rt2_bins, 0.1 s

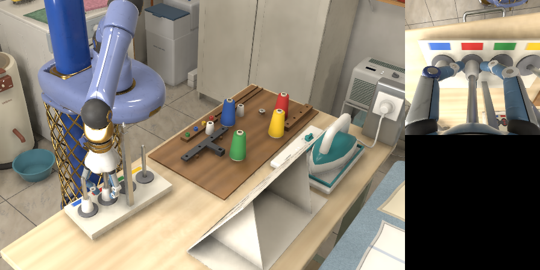R 410 -363 60, 0 0 -100, 61 79 0, 36, tips 0 -26 146, 21 13 146, -24 14 146. Base. Camera 1142 -930 916, -47 65 -59, 79 61 4

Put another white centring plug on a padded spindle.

0 128 128 128 128 128 128 187 128 128 128 128 128 128 128 128 128 128 128 128
